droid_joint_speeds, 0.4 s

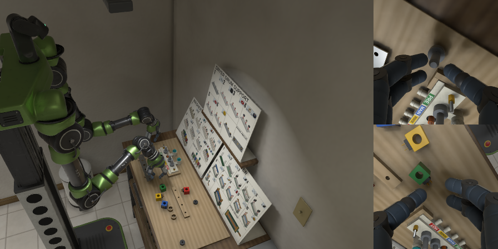R joints -26 -3 112 -34 -87 -124, 455 -104 125, 0 0 -100, -82 57 0, 22, tips 0 -20 146, 12 20 146, -12 20 146. L joints -4 4 97 -15 -70 -152, 531 213 76, -9 -4 -99, 92 39 -10, 19, tips 0 18 146, 12 -18 146, -12 -18 147. Torso joints 759. Base. Camera 172 -1090 1353, 31 70 -65, 92 -38 4

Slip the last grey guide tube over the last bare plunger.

[0.00, 0.00, 0.00, 0.00, 0.00, 0.00, 0.82, 0.000, 0.000, 0.000, 0.000, 0.000, 0.000, 0.000, 0.000, 0.000, 0.00, -0.01, -0.11, -0.02, 0.12, 0.01, 0.97, 0.000, -0.016, 0.000, 0.000, 0.010, 0.000, 0.000, 0.013, 0.000, 0.000, 0.000, 0.000, 0.000]
